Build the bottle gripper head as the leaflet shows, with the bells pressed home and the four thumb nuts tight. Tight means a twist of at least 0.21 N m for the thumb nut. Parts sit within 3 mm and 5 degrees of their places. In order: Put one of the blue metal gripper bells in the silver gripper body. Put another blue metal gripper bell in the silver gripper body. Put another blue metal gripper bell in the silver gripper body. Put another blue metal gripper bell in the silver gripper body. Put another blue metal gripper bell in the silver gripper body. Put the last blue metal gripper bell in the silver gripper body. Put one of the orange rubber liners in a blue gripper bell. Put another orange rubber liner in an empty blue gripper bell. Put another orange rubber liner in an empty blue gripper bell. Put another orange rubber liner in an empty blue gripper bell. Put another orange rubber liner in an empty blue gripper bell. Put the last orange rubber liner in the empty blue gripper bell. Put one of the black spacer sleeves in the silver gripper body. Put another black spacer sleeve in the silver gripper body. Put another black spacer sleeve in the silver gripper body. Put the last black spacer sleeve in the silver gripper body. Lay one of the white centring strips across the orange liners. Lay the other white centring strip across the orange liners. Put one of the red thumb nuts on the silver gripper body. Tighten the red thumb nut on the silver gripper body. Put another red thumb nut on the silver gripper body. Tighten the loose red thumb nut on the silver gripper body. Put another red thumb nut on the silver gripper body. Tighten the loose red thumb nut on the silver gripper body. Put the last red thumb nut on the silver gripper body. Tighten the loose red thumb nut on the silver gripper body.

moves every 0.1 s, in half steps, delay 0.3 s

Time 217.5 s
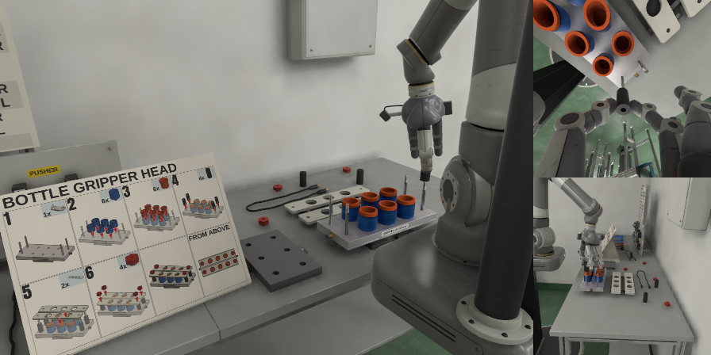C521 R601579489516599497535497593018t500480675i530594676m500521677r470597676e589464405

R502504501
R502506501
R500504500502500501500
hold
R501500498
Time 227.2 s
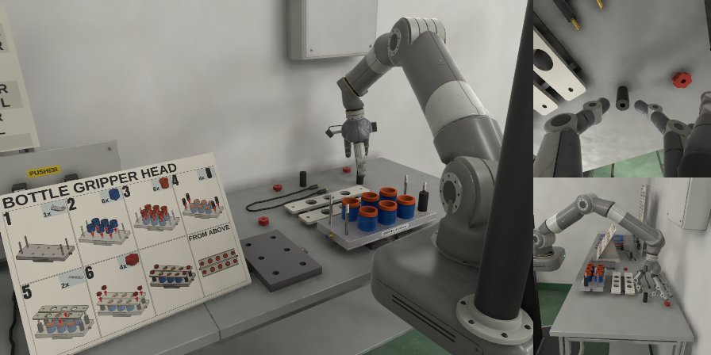C521 R579611570513599498512500599041t500467676i530624657m500532678r470622659e584506480

hold
hold
Rt500504500m500496500r500503498
Rt500505500m500495500
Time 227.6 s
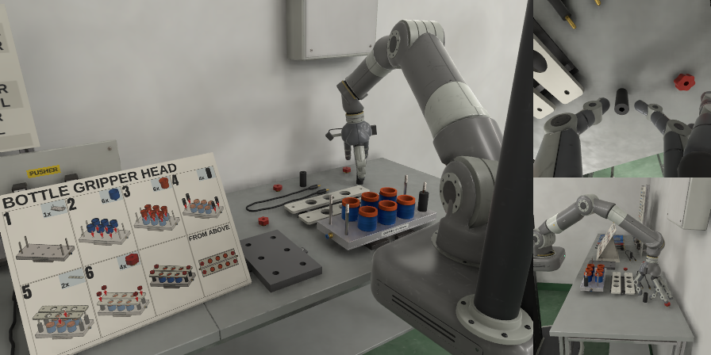C521 R579613570513599498512500599041t500467676i530624657m500532678r470622659e584506481

Rm500495500
Rt500505500m500495500
Rt500505500m500495500
Rt500505500m500495500
Rt500505500m500495500
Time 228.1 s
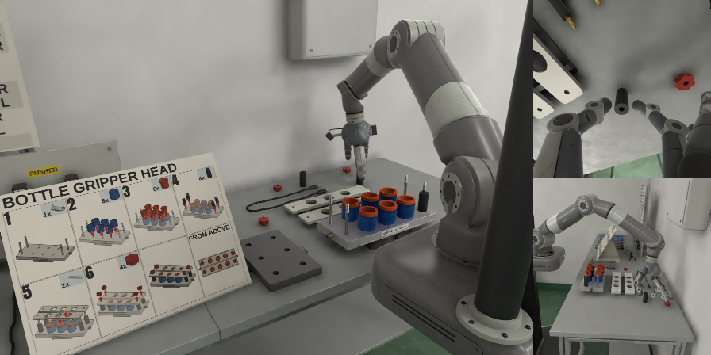C521 R579613570513599498512500599032t500471676i530624657m500527678r470624657e584506481

Rt500504500m500495500
Rt500501500m500495500
Rt500502499i500499501m500495498r500499501
Rt500506498i500493505m500490496r500494505
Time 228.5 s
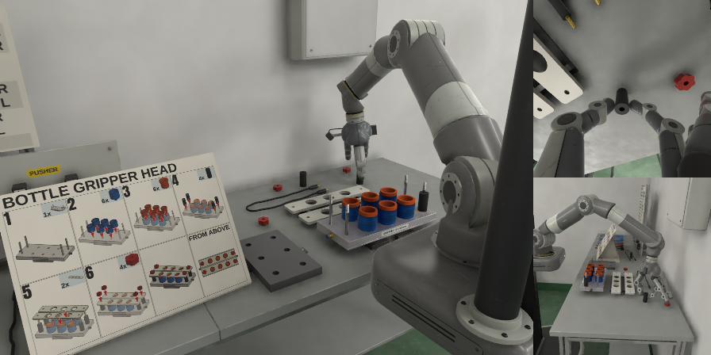C521 R579613570513599498512500599021t500476676i530624657m500521678r470625657e584506481

Rt500510496i500493506m500486494r500493506
Ri500492506m500487495r500492506
Rt500510497i500492506m500487495r500492506
Ri500492506r500492506
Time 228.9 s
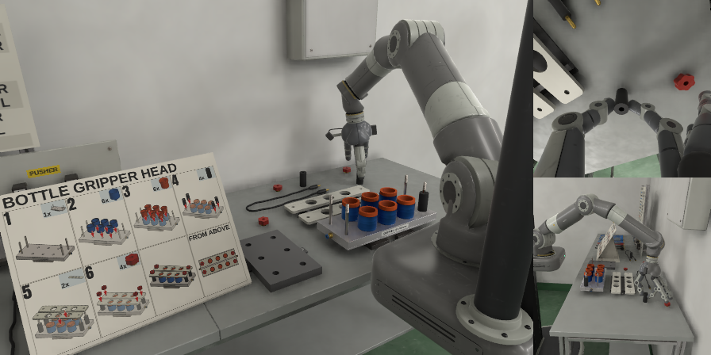C521 R579613570513599498512500599019t500477676i530619661m500519678r470620661e584506481

Ri500492505r500492505
Ri500492505r500492505
Ri500492505r500492505
R499494502i500492505r500492505
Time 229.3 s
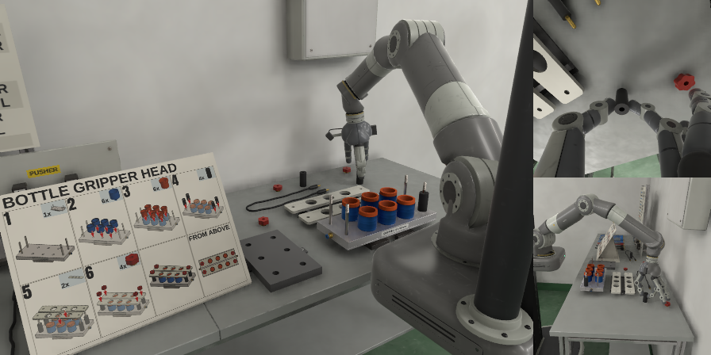C521 R579613570513599498512500599018t500477675i530610668m500519678r470611668e584506481

R499488502i500491504r500492504
R501478498i500494503r500493504
R502470494i500495502r500494503
R505460481
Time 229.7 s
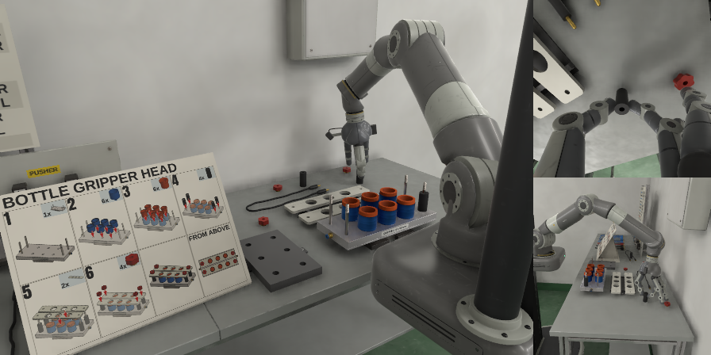C521 R579611570513599498512500599018t500477675i530600674m500519678r470601674e583506480

R509454466
R515448448
R517444435
R518444428
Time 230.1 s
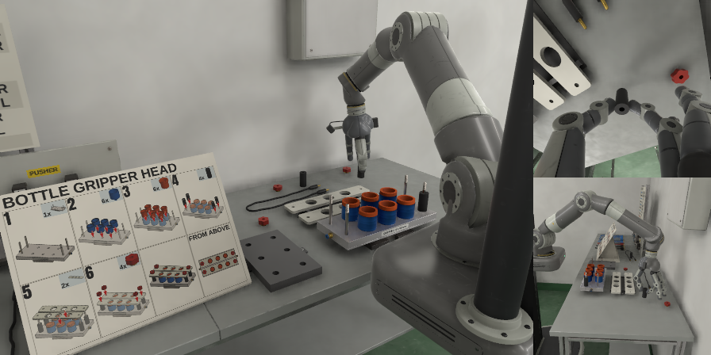C521 R580603566513599499512500599018t500477675i530595676m500519678r470595676e584499475

R517448422
R517452419
R517452419
R518452418
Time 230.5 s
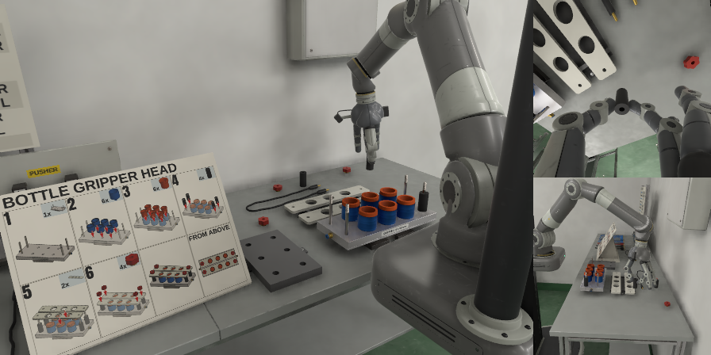C521 R584591551513599499512499599018t500478675i530595676m500519678r470595676e587485461

R518452415
R515456415
R514462417
R514472423
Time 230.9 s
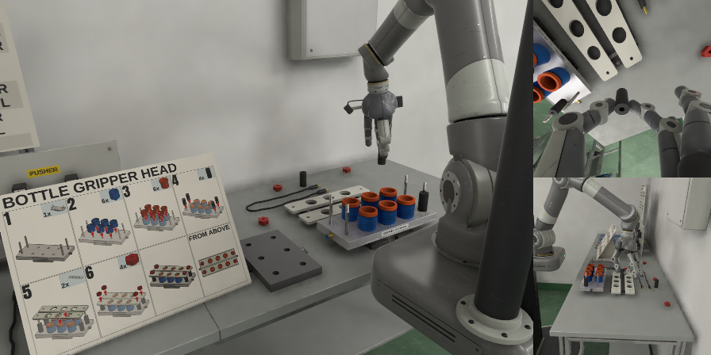C521 R588581533513599500512499599018t500478675i530595676m500519678r470595676e588474442

R515480428
R516492437497500500500
R516504444
R513510454
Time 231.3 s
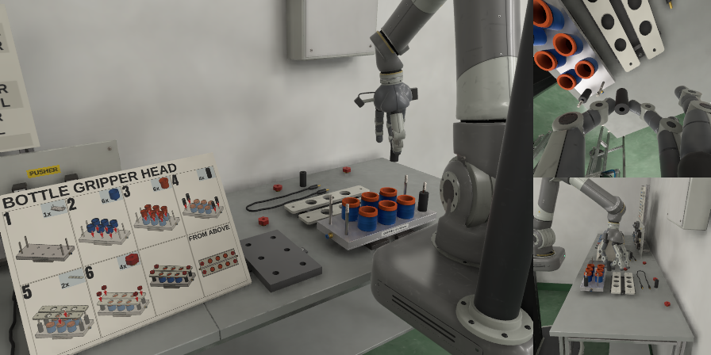C521 R591574515513599499512499599018t500478675i530595676m500519678r470595676e589467425

R509512466499500502500
R505514481
R503516492
R501514498
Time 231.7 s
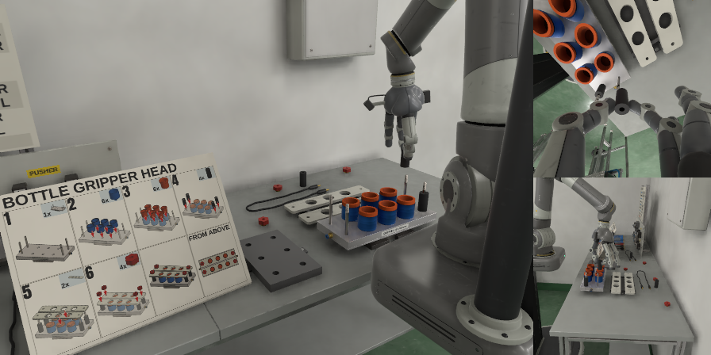C521 R594576505513599499512499599018t500478675i530595676m500519678r470595676e589465416

R500510500
R498506499
hold
R500502500
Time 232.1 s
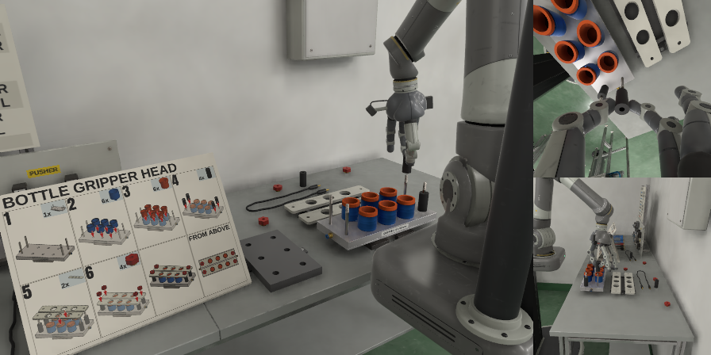C521 R595579504512599499512500599018t500478675i530595676m500519678r470595676e589465417

hold
R501500498
hold
hold
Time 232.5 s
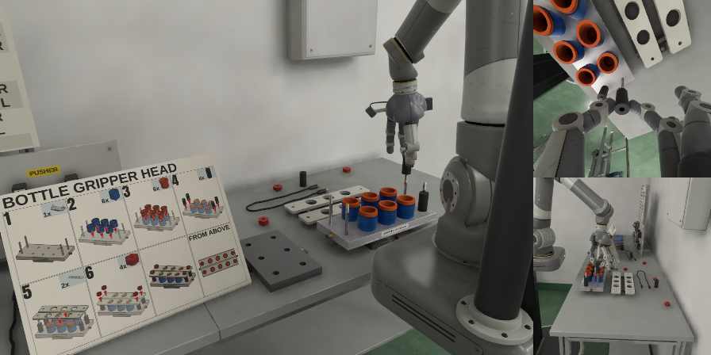C521 R594580504512599499512500599018t500478675i530595676m500519678r470595676e589465417

hold
R502500501
R502502501503500500500
hold
R499502502
R500500503
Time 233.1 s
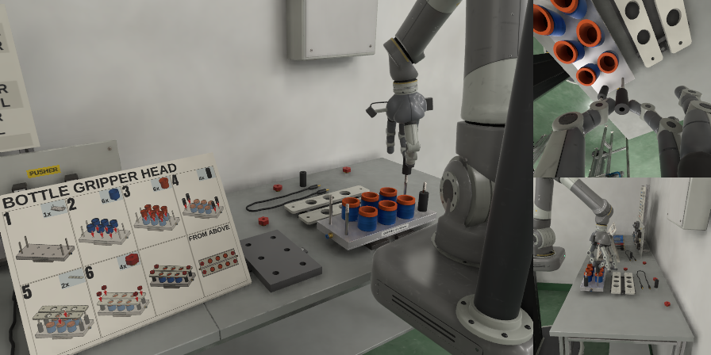C521 R595580504513599499512500599018t500478675i530595676m500519678r470595676e589465417

hold
hold
hold
R498502499
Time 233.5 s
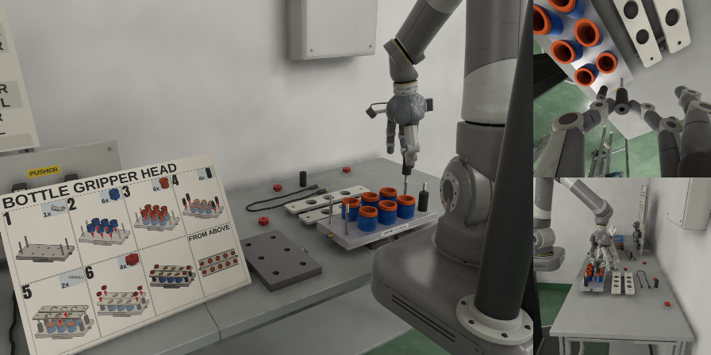C521 R595580504513599500512499599018t500478675i530595676m500519678r470595676e589465417

R500502497
hold
hold
hold
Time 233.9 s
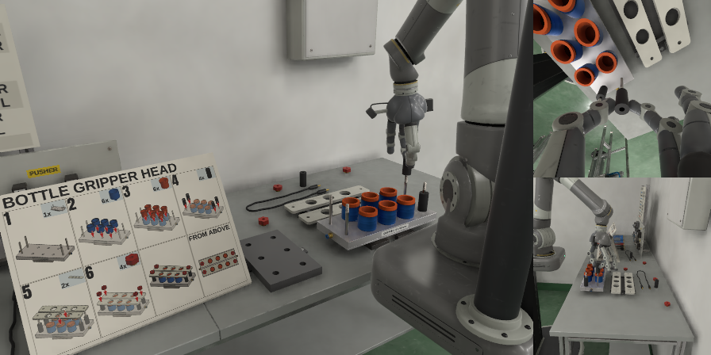C521 R595580504513599500512499599018t500478675i530595676m500519678r470595676e589465417

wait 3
R502502501
hold
R500504500
R500506500
R500506500
R500504500
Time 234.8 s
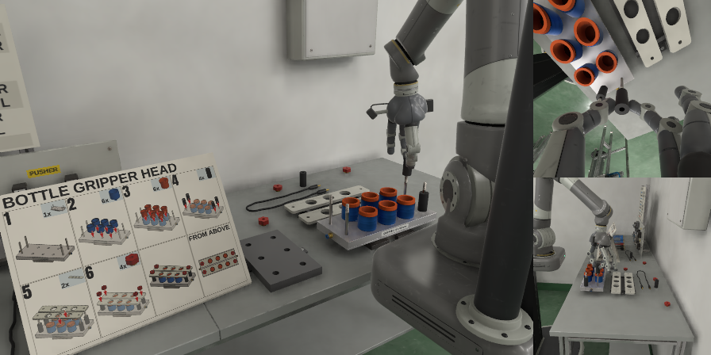C521 R595581504513599500512499599018t500478675i530595676m500519678r470595676e589465417

R500504500
R500504500
hold
hold
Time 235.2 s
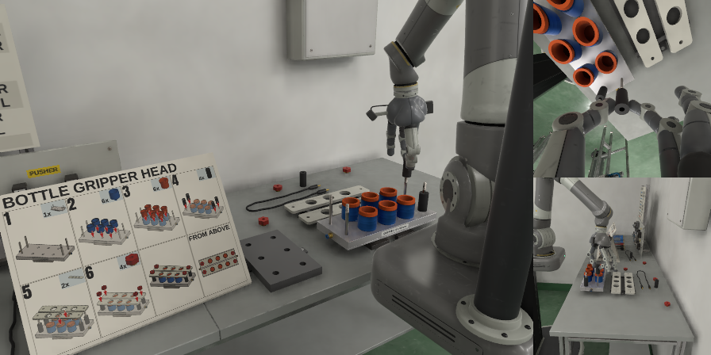C521 R595582504513599500512499599018t500478675i530595676m500519678r470595676e589466418

hold
R498504499
R498508499
R500512500
R500516500
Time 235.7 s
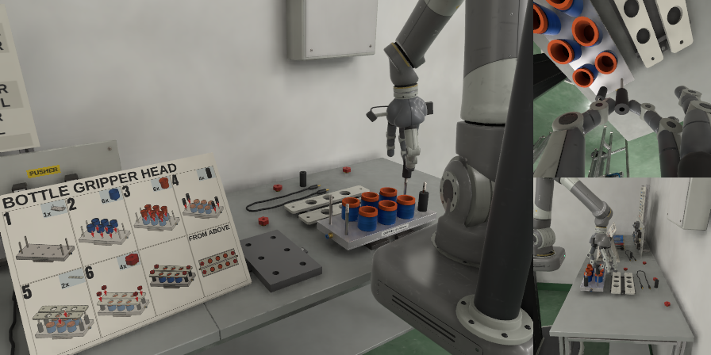C521 R595582504513599500512499599018t500478675i530595676m500519678r470595676e589466418

R498520499
R497522500
R498526499
R500528500
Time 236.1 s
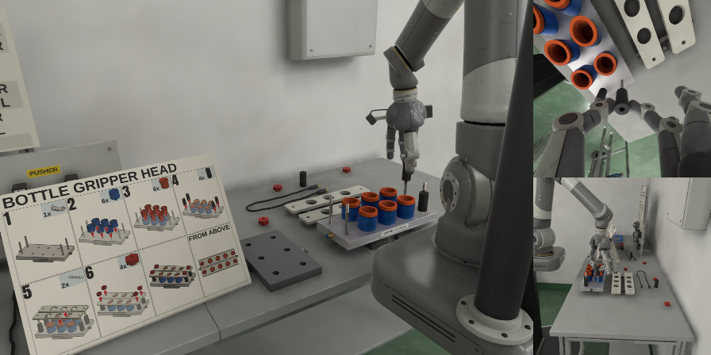C521 R595586504513599500512499599018t500478675i530595676m500519678r470595676e589466420

R500528500
R497528500502500501500
R498526499
R498526499
